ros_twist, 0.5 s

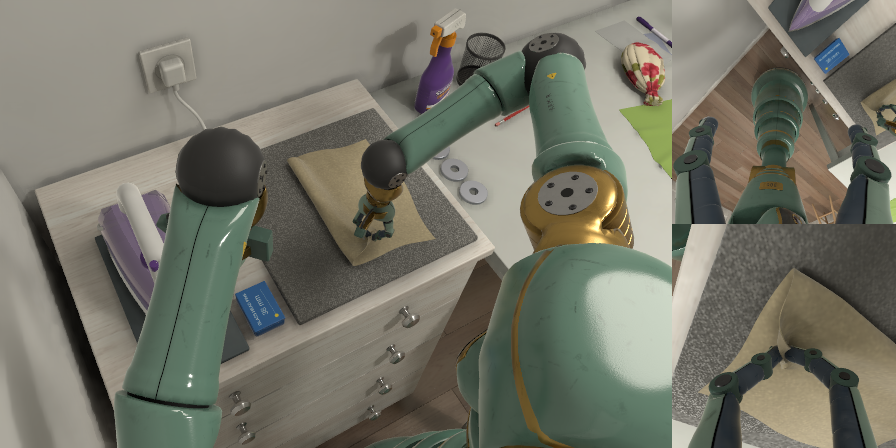R 258 -295 842, 0 1 -100, 99 -15 0, 0, tips 0 -5 96, 0 5 95. L 358 -17 1108, 0 0 -100, 0 -100 0, 83, tips 0 50 96, 0 -49 97. Camera 216 251 1642, 10 -56 -82, -96 -27 6

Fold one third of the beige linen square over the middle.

right_twist: {linear: {x: -0.002, y: 0.000, z: -0.001}, angular: {x: 0.00, y: 0.00, z: -0.05}}
right_gripper: {position: 0.017}
right_thumb: {thumb_x: 0.000, thumb_y: -0.043, thumb_z: 0.015}
right_index: {index_x: 0.000, index_y: 0.049, index_z: 0.020}
left_twist: {linear: {x: 0.000, y: 0.000, z: 0.000}, angular: {x: 0.00, y: 0.00, z: 0.00}}
left_gripper: {position: 0.083}
left_thumb: {thumb_x: 0.000, thumb_y: 0.000, thumb_z: 0.000}
left_index: {index_x: 0.000, index_y: 0.000, index_z: 0.000}
